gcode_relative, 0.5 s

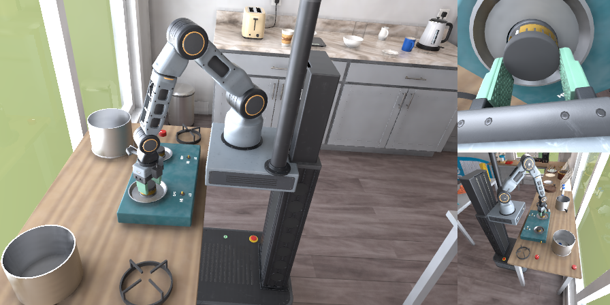R 374 177 102, 1 0 -100, -48 -88 0, 57. Base. Camera 128 1081 892, -2 -82 -57, -100 -3 8

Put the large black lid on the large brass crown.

G91 G1 X0.2 Y-0.8 Z-0.2 A0.0 B0.0 C0.0 S69.8
